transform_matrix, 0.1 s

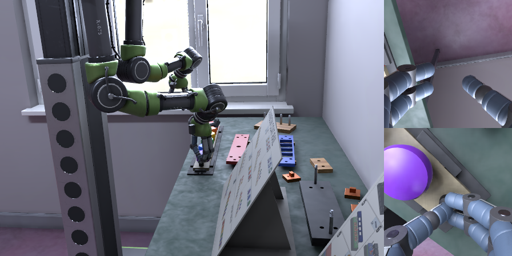R 312 0 46, 0 0 -100, 76 -65 0, 0, tips 0 -3 144, 12 6 145, -12 6 146. L 157 474 117, 0 0 -100, -97 26 0, 30, tips 0 24 145, 12 -23 147, -12 -23 146. Base. Camera 483 -1282 557, -15 94 -29, 99 14 -5
right matrix: 0.647 0.762 0.002 0.312 0.762 -0.647 -0.002 0.000 -0.001 0.002 -1.000 0.046; gripper: 0.000; thumb: 0.000 -0.003 0.144; index: 0.012 0.006 0.145; middle: -0.012 0.006 0.146
left matrix: -0.257 -0.966 -0.001 0.157 -0.966 0.257 0.002 0.474 -0.002 0.001 -1.000 0.117; gripper: 0.030; thumb: 0.000 0.024 0.145; index: 0.012 -0.023 0.147; middle: -0.012 -0.023 0.146
base: 0.000 0.000 0.000

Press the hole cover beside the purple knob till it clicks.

right matrix: 0.647 0.762 0.001 0.312 0.762 -0.647 -0.003 0.000 -0.001 0.003 -1.000 0.041; thumb: 0.000 0.003 0.142; index: 0.012 0.001 0.144; middle: -0.012 0.001 0.144
left matrix: -0.257 -0.966 0.000 0.157 -0.966 0.257 0.002 0.474 -0.002 0.001 -1.000 0.117; index: 0.012 -0.023 0.146
